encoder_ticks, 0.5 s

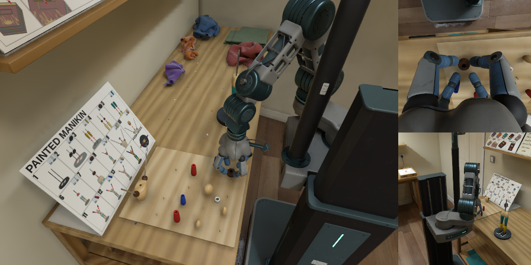R joints -53 -84 25 122 0 33 5, -83 357 48, 0 0 -100, -67 74 0, 39, tips 0 -30 156, 28 0 156, 0 28 156, -27 0 156. Torso joints 594. Base. Camera -670 307 758, 70 20 -68, 28 -96 0
1445,1092,2330,3434,2046,2428,2107,39,0,-30,156,28,0,156,0,28,156,-27,0,156,594,0,0,2048

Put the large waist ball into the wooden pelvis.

1444,1092,2368,3436,2046,2386,2108,42,0,-31,158,31,0,157,0,31,157,-30,0,157,594,0,0,2048
